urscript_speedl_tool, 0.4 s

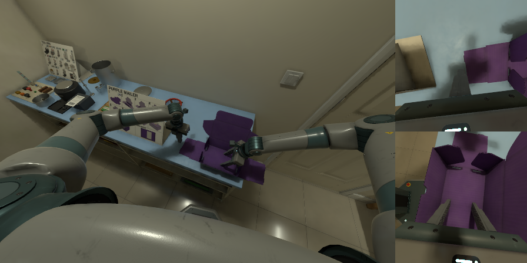R 163 747 332, -38 91 16, 37 0 93, 66. L -113 715 449, -2 100 0, 92 2 -38, 0. Base. Head 12 54. Camera 765, 0 81 59, 100 0 0

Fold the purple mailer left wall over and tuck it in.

speedl(in_tool([-0.001, 0.000, 0.000, 0.00, 0.00, 0.00]), a=5) # right
rq_move(124) # right
speedl(in_tool([0.001, -0.002, 0.001, 0.00, 0.00, 0.00]), a=5) # left
rq_move(255) # left
set_base([0.000, 0.000, 0.000])
set_head([0.00, 0.00])
